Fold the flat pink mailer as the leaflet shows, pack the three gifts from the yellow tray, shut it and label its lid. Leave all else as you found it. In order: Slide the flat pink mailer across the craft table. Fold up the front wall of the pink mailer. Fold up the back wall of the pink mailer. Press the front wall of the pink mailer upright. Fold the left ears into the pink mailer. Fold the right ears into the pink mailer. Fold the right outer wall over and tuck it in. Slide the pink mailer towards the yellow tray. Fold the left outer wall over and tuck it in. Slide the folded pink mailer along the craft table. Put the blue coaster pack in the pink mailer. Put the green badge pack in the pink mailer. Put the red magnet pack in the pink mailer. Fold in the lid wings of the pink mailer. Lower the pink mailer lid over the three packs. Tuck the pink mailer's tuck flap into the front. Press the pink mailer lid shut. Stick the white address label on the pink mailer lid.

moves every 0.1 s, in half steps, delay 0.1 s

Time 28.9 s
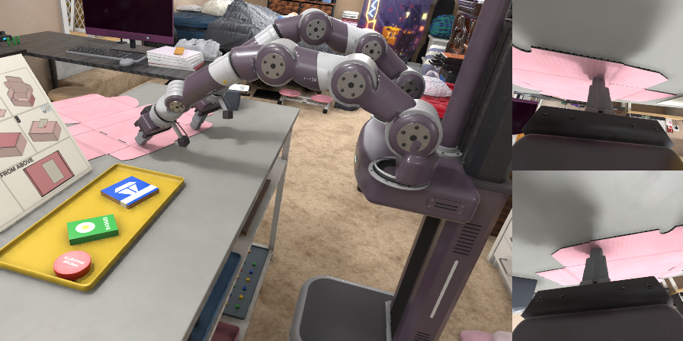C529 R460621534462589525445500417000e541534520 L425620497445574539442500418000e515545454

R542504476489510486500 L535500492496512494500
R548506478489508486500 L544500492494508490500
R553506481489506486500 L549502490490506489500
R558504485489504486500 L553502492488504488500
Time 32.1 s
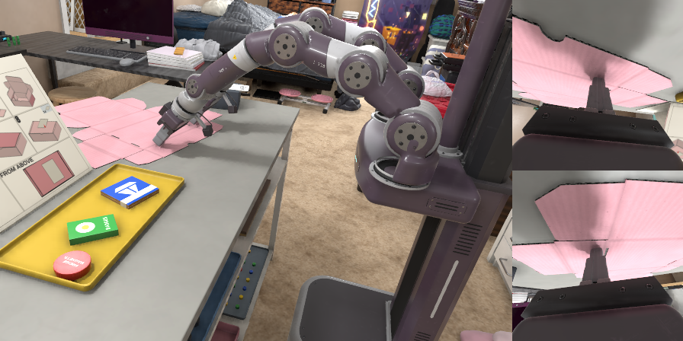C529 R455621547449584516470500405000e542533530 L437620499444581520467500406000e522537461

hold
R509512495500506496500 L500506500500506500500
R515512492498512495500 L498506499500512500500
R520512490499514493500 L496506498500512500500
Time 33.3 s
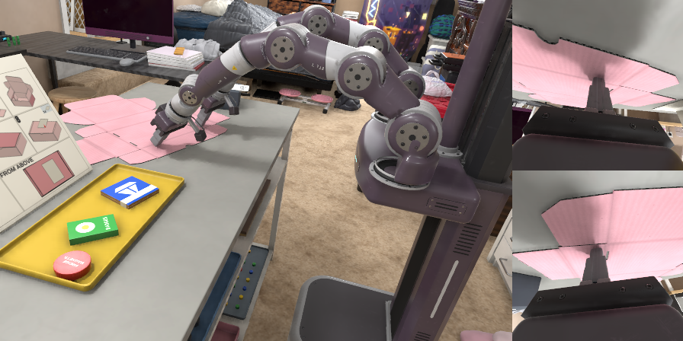C529 R463621542460589523450500414000e543532525 L436620498449580532447500415000e520537457

R528512478495514491500 L505506494499514497500
R528512478495512491500 L507508494499512497500
R529512481494510490500 L510506494499510497500
R530512483494508490500 L513508495497508496500
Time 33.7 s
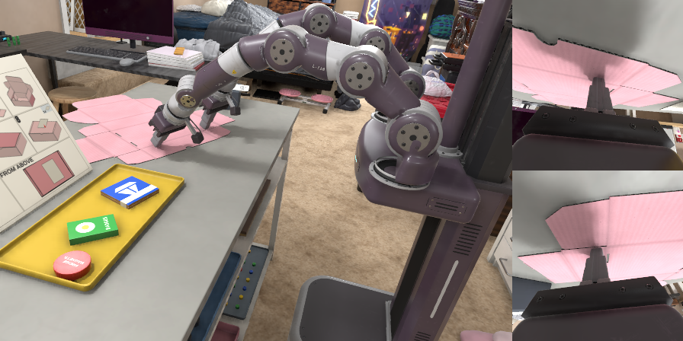C529 R467621538467592523442500419000e544530522 L436620497453580537439500421000e519538455

R528512487494508490500 L516508494495506496500
R528510491495506491500 L522508495495504496500
R527510495494502493500 L524508496496502494500
R520508496 L519508498
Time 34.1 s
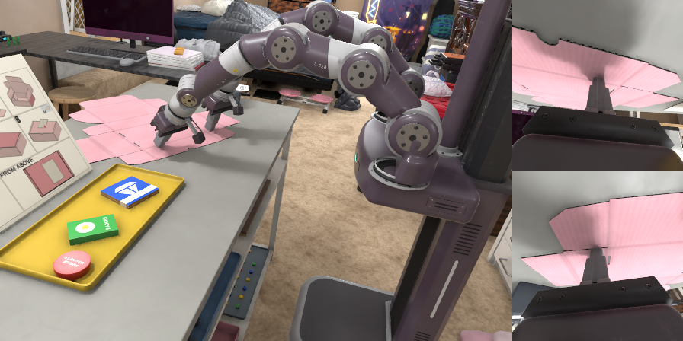C529 R472621535472594522438500421000e545528522 L439620497455582536436499423000e520537455

R512508499
hold
hold
R513508495498504495500 L506506501499506497500
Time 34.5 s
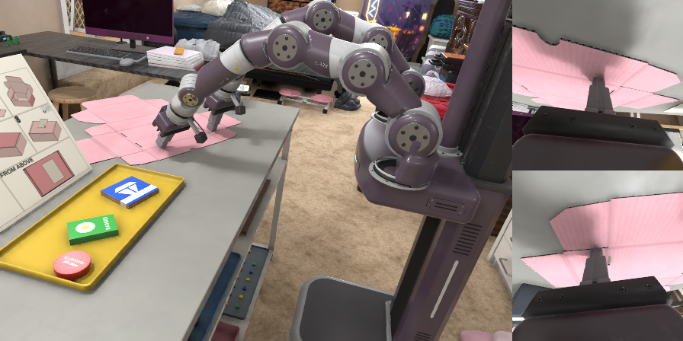C529 R473621535473594520438499421000e545527522 L440621496456582536436500423000e520536455

R520508492496508494500 L508504502499510497500
R523508489494510493500 L507504503499510497500
R523508489494510493500 L507506503499510497500
R522508491496510494500 L508506502499508497500
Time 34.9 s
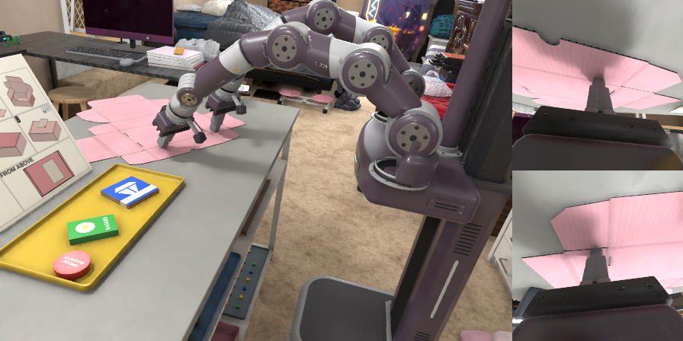C529 R476621534477595520434499425000e546527521 L441621497459583538431500427000e520536454

R524510491496508494500 L511504501499508497500
R526510492495506496500 L514504502497506496500
R528510493497504496500 L515504501497504496500
R526510497 L517504501497502496500
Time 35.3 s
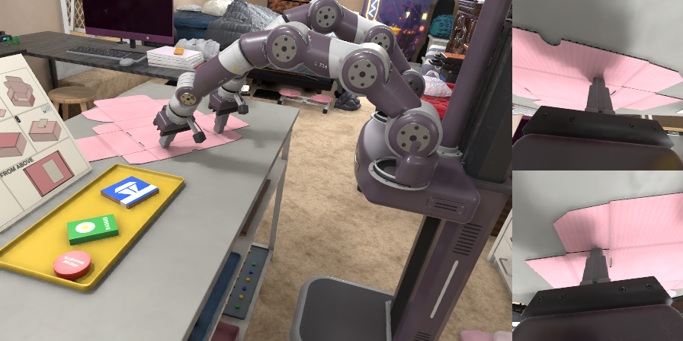C529 R479622532480596518430499429000e547525521 L443621497463584539428500431000e520536454

R525510499498502495500 L518504500497502496500
R527510499 L520504500495502496500
R528510498 L522504504495502496500
R529510500497500496500 L524504505496500494500
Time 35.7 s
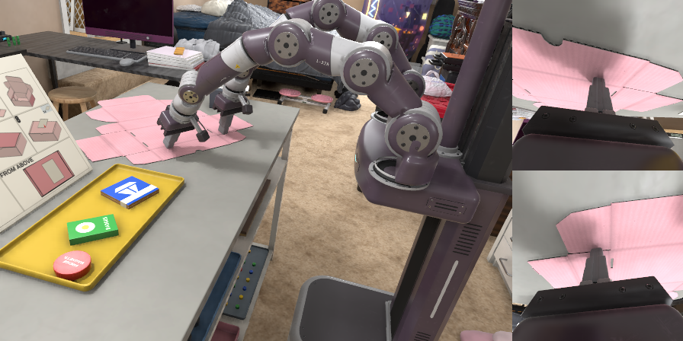C529 R483622532481597518429499429000e548523521 L446621497465586537427500432000e521535454

R529512500 L525504503496500494500
R528512502498502495500 L523504502494502495500
R530512501 L523504502494502493500
R532512502498500495500 L526504501496500494500
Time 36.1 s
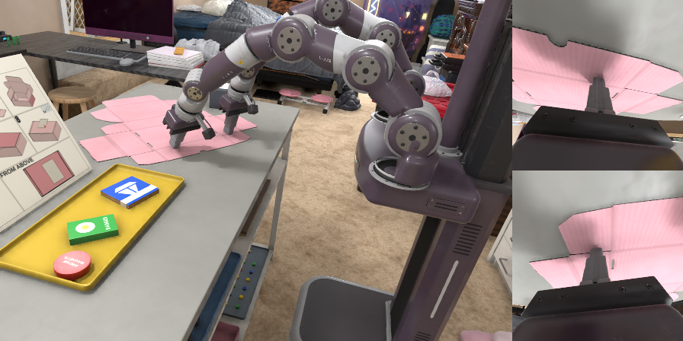C529 R487622532483597516429499430000e550521521 L450621498468588534427499432000e523532456

R532512502496500494500 L526502501495500496500
R523512502498500495500 L517502501
L508502502499500497500
hold
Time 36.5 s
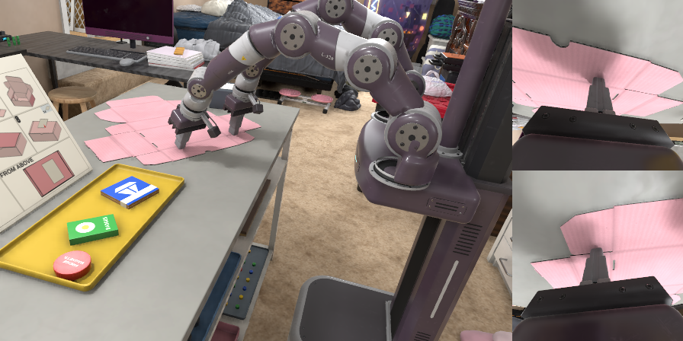C529 R491622532484598515429499430000e552519522 L454621498470590532427500432000e524530456

hold
R515512505 L509504504498500499500
R524510509499500497500 L516504508497500496500
R527510513498500495500 L523506508495500496500
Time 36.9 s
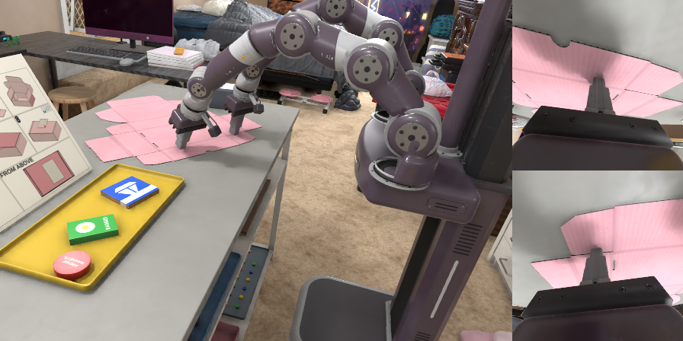C529 R492622532484598515429499430000e552519522 L455621498471590531427500432000e524530457

R526510515 L523506508495500496500
R524508514 L524506509495500496500
R527508513500498496500 L524506509495498496500
R525508512 L524506509496498494500
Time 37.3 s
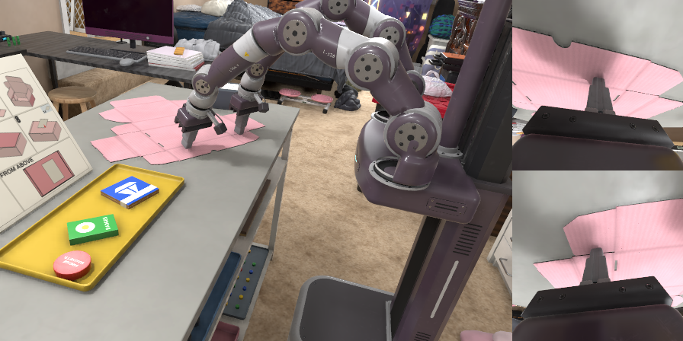C529 R496622534485598514429499429000e554517523 L459621500473592528427499432000e526529458

R524508509497498496500 L524506509496500494500
R523508508 L523506508496500494500
R523508507 L521506508495498496500
R523508507500498496500 L523506507495498496500
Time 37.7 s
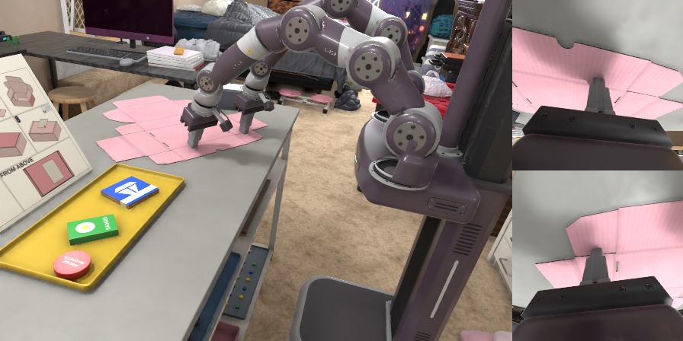C529 R500622536486598512430499428000e556516525 L463621501476594525428500431000e527528460

R523508507 L527506504496498494500
R523508508500498496500 L525506503496496494500
R523508508498496495500 L523506502496496494500
R523508511499494497500 L524506505496496494500
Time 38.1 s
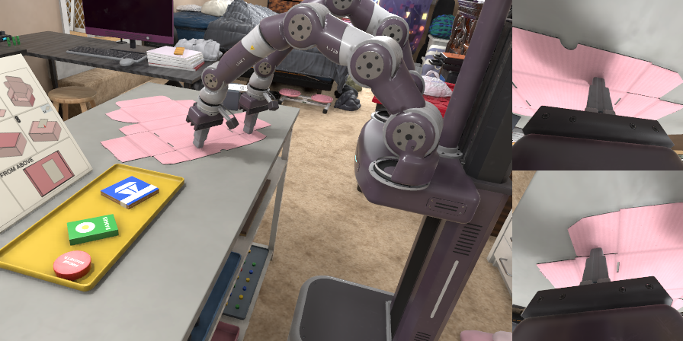C529 R503622537488599511431499427000e557514526 L467621502478595521429499429000e529527462

R523508511499494497500 L526504506495494496500
R523508513500494496500 L529504505497494496500
R520508514499494497500 L527504504497494496500
R518508513499494497500 L527504504498494495500
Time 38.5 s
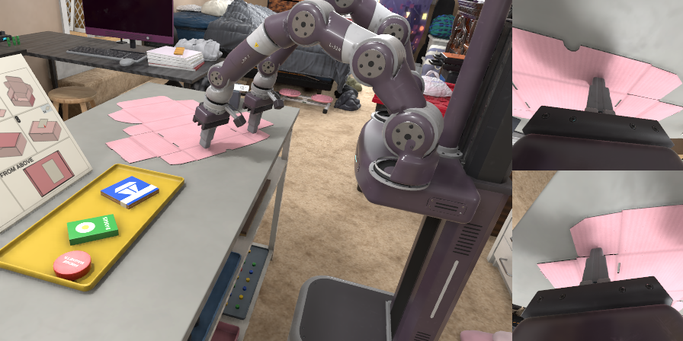C529 R507622539488599510435499424000e559513527 L472621503479596518432499426000e531525463

R518508513499492497500 L528504502498494495500
R518510513501492498500 L528502502499492497500
R518510513501492498500 L524502500499492497500
R515508510 L515502501
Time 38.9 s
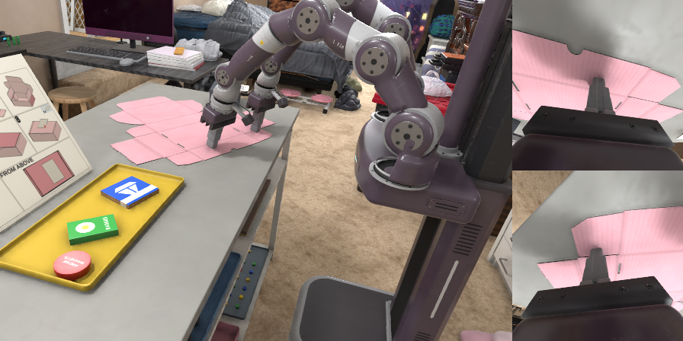C529 R509622541488599508439499421000e560512529 L477622503481597516437500423000e533523464

L506502501498498499500
hold
hold
R494494504 L492486503
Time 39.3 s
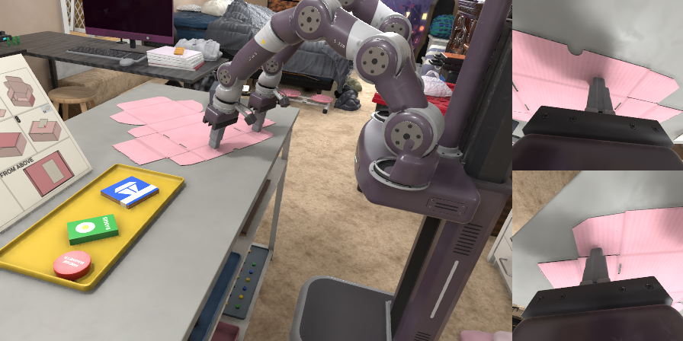C529 R510622542488599508440499420000e561512530 L478622503481597515438500422000e534523465

R479480508 L477474507502500501500
R450478516505496504500 L451478510507498508500
R430488522510494511500 L430492513514498518500
R417498525510492516500 L422498516517496521500
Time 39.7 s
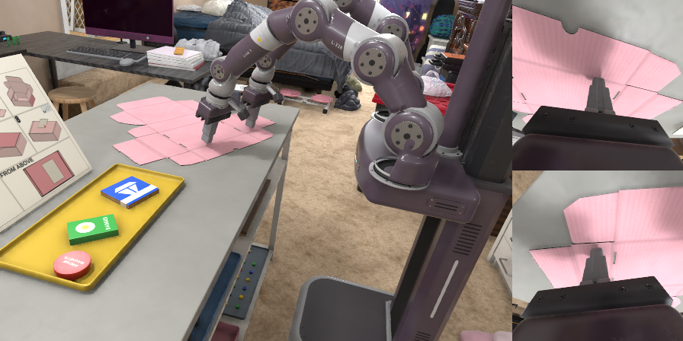C529 R502619545486599510442500419000e559513530 L470618505477596518438500421000e533524464

R417500525510492516500 L421496518517496521500
R421498527510492516500 L423494519516496523500
R422496525510492516500 L425494518516496523500
R421494527511492519500 L423494517516496523500
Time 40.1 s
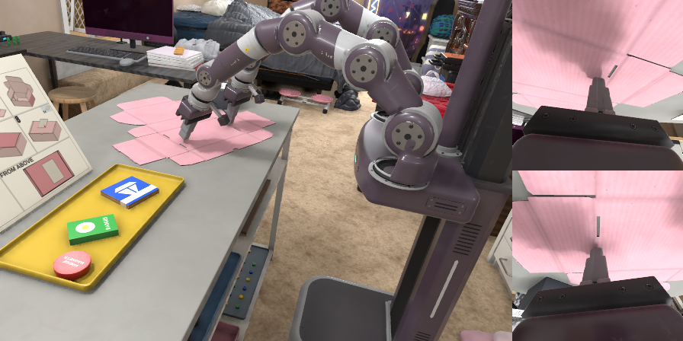C529 R484619551475596515447500415000e553519531 L453618509463588528440500420000e527530464

R424498524510492516500 L427496514517496521500
R456504514506494510500 L454500509511498514500
R487506505 L485506504
R501506498 L500506500
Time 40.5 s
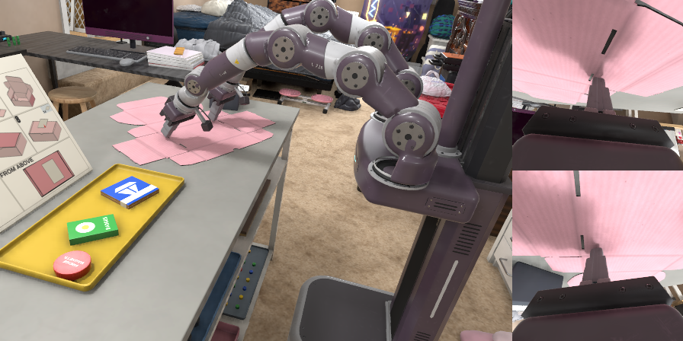C529 R471620555467592519451500413000e547527533 L440619512453581534442500419000e522538463

R504508497 L503506499
R501510498 L501510498
R501510498 L501510498
L501506498
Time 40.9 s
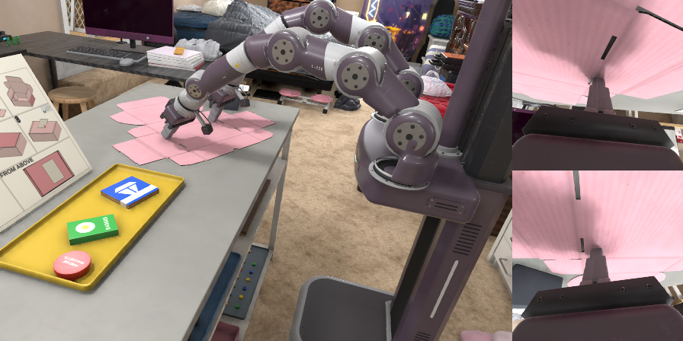C529 R471621555466592519451500413000e547528533 L440620512452581535442500419000e522540464

hold
hold
R505510498498498499500 L509506495497498496500
R509510495497496496500 L518508491496494494500
R514510493498494495500 L524508487494494493500
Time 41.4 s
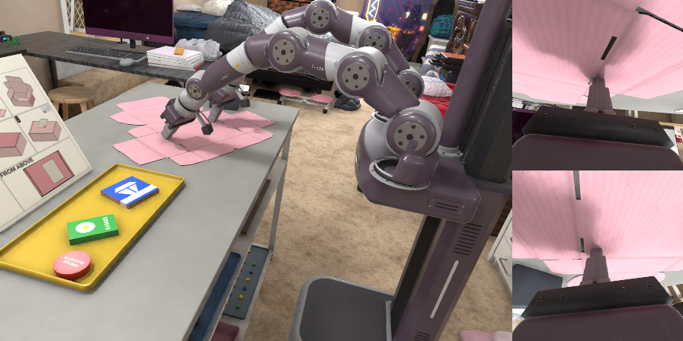C529 R472621555465592519452500413000e547528533 L441620512452581534443500418000e522540464

R519510493498494495500 L528508487494494493500
R519510493498494495500 L528508489495494491500
R517510493498494495500 L526508488495494491500
R516510494498494495500 L524508487495494491500
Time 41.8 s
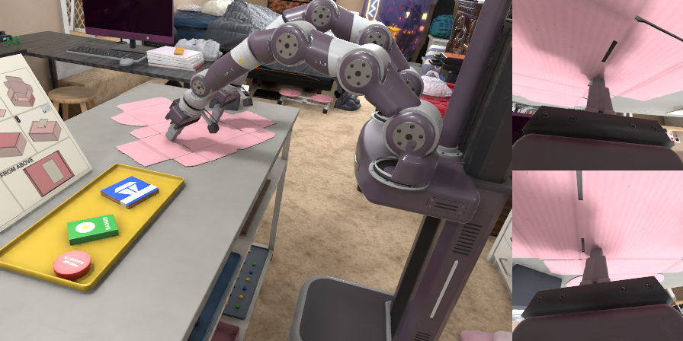C529 R474621554466593517455500410000e548526533 L445621509453583529447500415000e524536464

R516510494496494494500 L525506485495494491500
R516510494498494495500 L525506485495494491500
R514510493498494495500 L524506487495494491500
R516510494498494495500 L523508489495494491500
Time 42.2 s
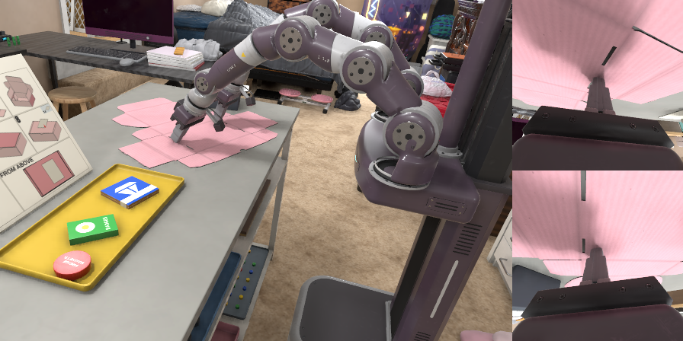C529 R475621553468594514460500409000e548525533 L449621507456586525451500413000e526533464

R516510494498494495500 L523508489494494493500
R516510494498494495500 L526506488495494491500
R516510494498494495500 L526506488495494491500
R517510493499494493500 L524506487495492491500
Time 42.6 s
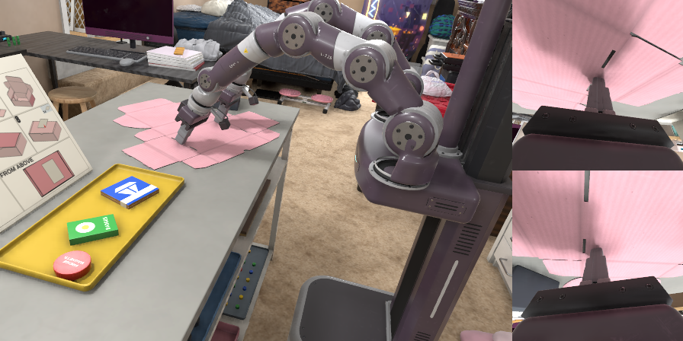C529 R477621552469594512464500407000e549524534 L453621505459589521455500411000e527531464

R517510493497492492500 L524506487497492492500
R517510493496492494500 L523506489497494492500
R516508494498494495500 L523506489495494491500
R517508493500494496500 L526506488495494491500
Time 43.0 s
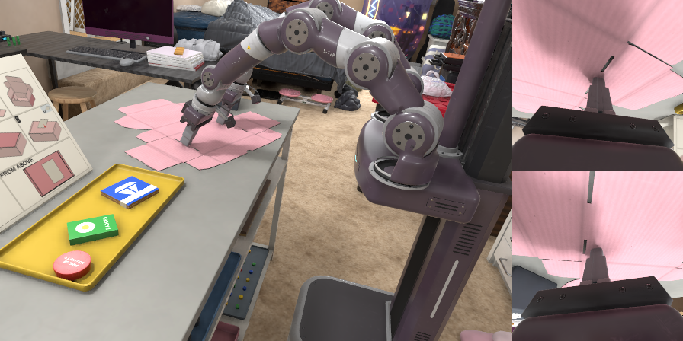C529 R479621551472595509469500405000e549524534 L457621503463591517459500409000e528529464

R515508492499492497500 L526506488497492492500
R514508493499492497500 L525504490497492492500
R514510493499494497500 L524504491497494492500
R516510494499494497500 L523506489497494492500
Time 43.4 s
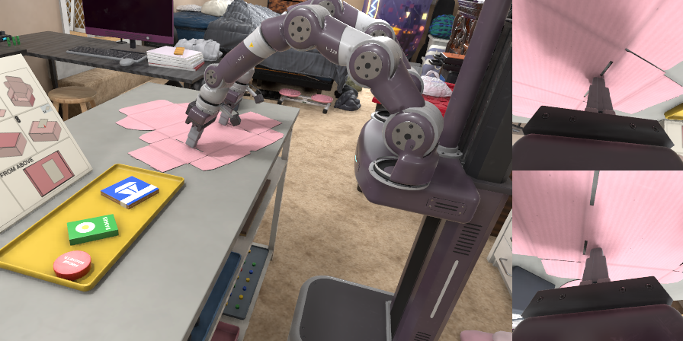C529 R481621550473596507474500403000e550523534 L462621501467594513464500407000e530527464

R516510494498494495500 L523506489497492492500
R513510495 L517506493
R508510497499498497500
hold
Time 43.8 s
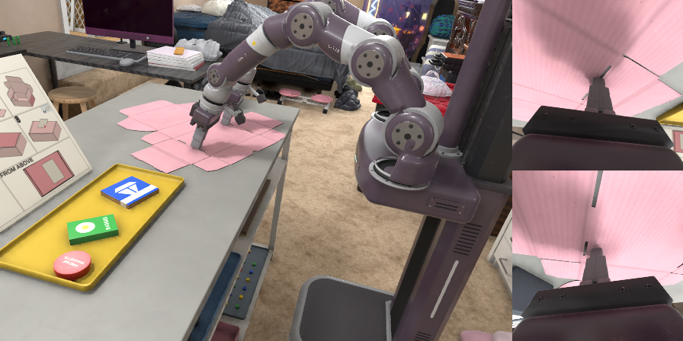C529 R483622549473596506478500403000e551522534 L465621499470595510468500405000e531526464

hold
R507508499 L491490491
L476478484
L455478483503504508500
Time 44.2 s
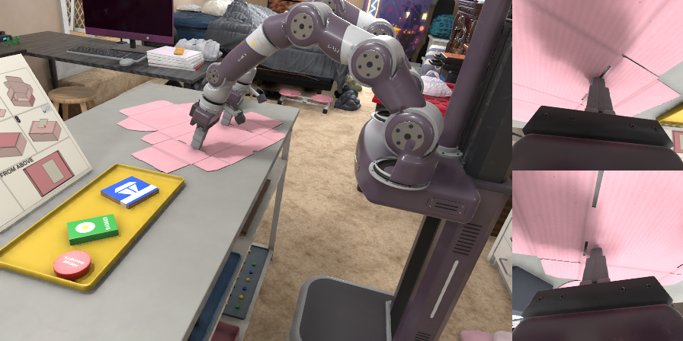C529 R483622549473596506478500402000e551522534 L465621498471595510468500405000e530526463

L441488481507506519500
L432494479509506522500
R506506496 L430496480509508524500
L429498477509508524500
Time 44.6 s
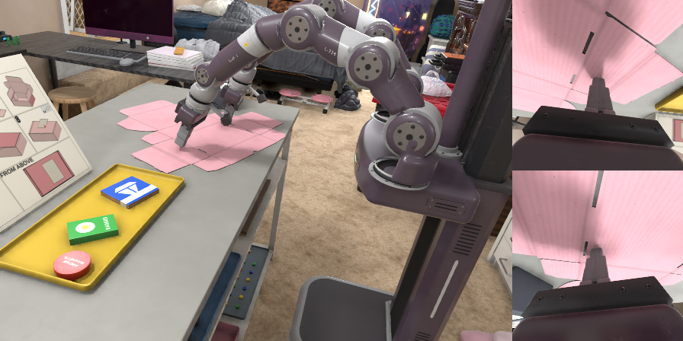C529 R483622549473596506478500402000e551522534 L452618494462591515465501406000e527528459

L430498475509506524500
R505506498 L430496475509506524500
L435494478509506522500
L460498486507504514500
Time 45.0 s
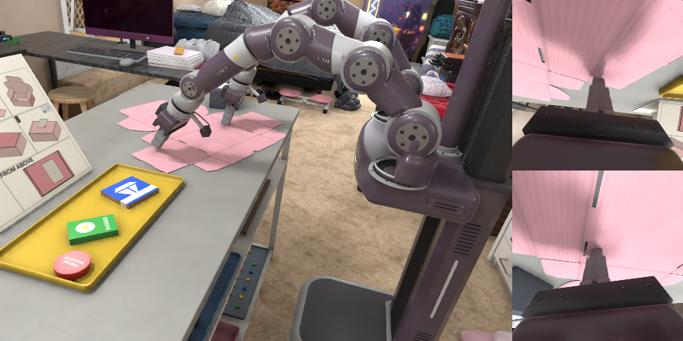C529 R483622549474596506478500402000e551522534 L437618490449583523460500408000e521533455

R504504497 L487504494
L500508500
L500508500
R503502499 L500508500
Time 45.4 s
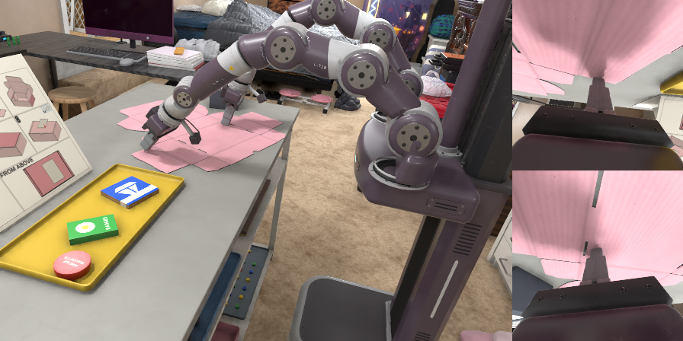C529 R483622549474596506478500402000e551522534 L431619488444579526458500409000e519537453

L500510500
L502506501
hold
hold
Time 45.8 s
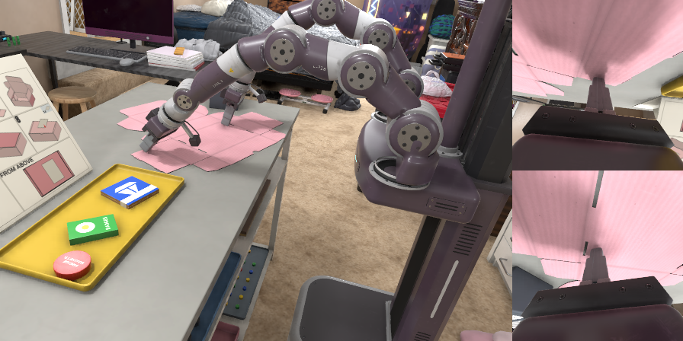C529 R483622549474596506478500402000e551522534 L431620488444578526458500409000e519538453

R504502500500496500500 L512506494497496496500
R506504501500492500500 L520508490496494494500
R508504502500492500500 L528508489497492492500
R508504502501492498500 L528508487496492489500
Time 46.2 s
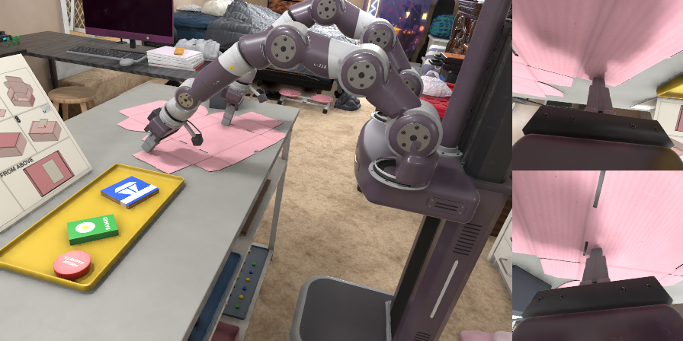C529 R484622549473596505482500402000e551522534 L433620487444580524461500408000e520536453

R506504501499492497500 L527508486497492488500
R507502499499492497500 L526508483496492489500
R509502500501492498500 L527508484494492488500
R511502501500492500500 L530508483496492489500
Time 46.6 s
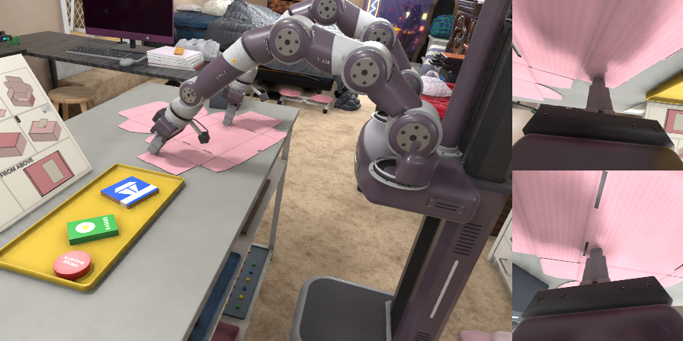C529 R485622549474597503488500401000e551522535 L438621484448583519466500406000e521533453

R512504499500494500500 L530508483496492489500
R512504499501494498500 L528508482496492489500
R510504498499492497500 L527508484496492489500
R510504498499492497500 L527510484496492489500
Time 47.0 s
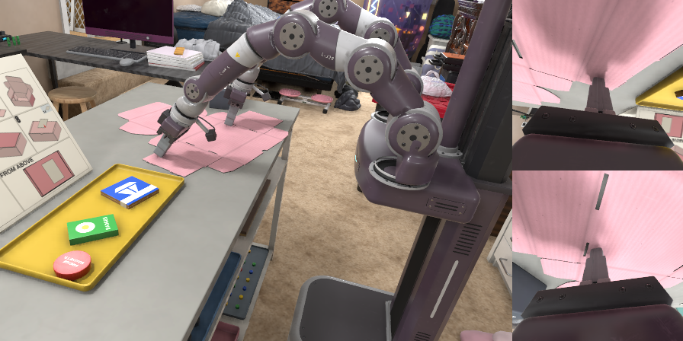C529 R486622549474597502493500400000e552521535 L443621481452587514472500404000e523530453

R512504497501494498500 L529510485497492488500
R512504497501494498500 L532510484497494488500
R513504495499494497500 L529508485496494489500
R513502495499494497500 L529508485496494489500
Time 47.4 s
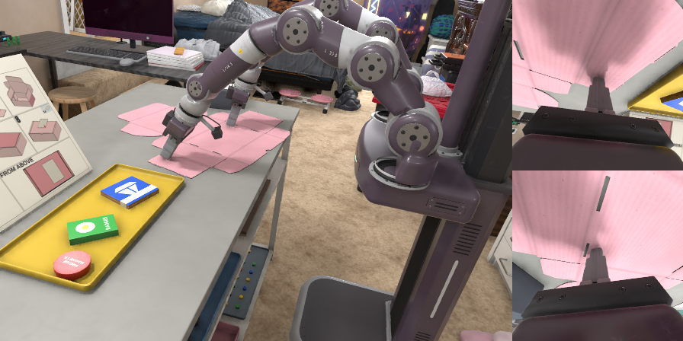C529 R488622549475597500498500400000e553520535 L448621479457590511477501403000e524528453

R513502495501494498500 L528506487496494489500
R513502495501494498500 L529506485497492488500
R514504493499494497500 L531506486497494488500
R512504494499494497500 L530506488498494490500
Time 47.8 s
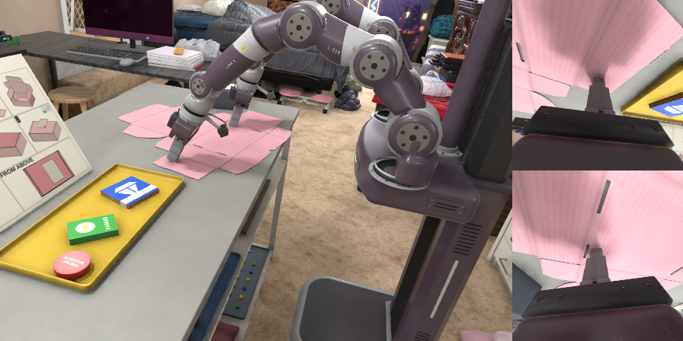C529 R490622548476597499503500400000e554519535 L453621476463593507482500402000e526525452

R509504495 L521506492499496493500
L511506496
hold
hold
R508504497500498500500 L517506493498496495500
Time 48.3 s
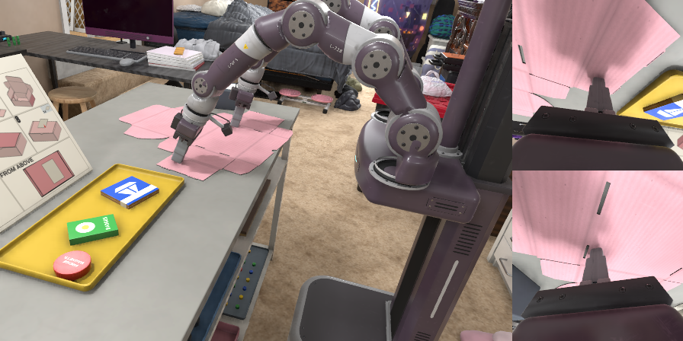C529 R491622547477597499505500400000e554519535 L456621475466594506483500401000e527524452

R512506494499494497500 L528506487498494490500
R514508493499492497500 L534506485499494488500
R514508493499494497500 L531508486498494490500
R514506493499494497500 L532506484497494492500
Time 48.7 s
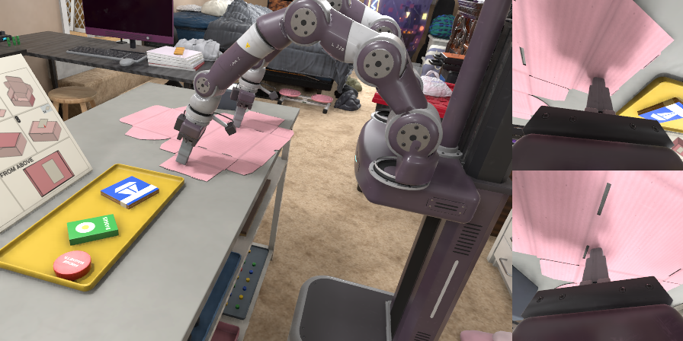C529 R493622547477597498509500400000e555518535 L460621473470595505487501401000e528523452

R514506493499494497500 L532506484499494493500
R515506492501494498500 L532506484499494493500
R515506492502494496500 L532506484499494493500
R513506491499494497500 L529506485498494495500
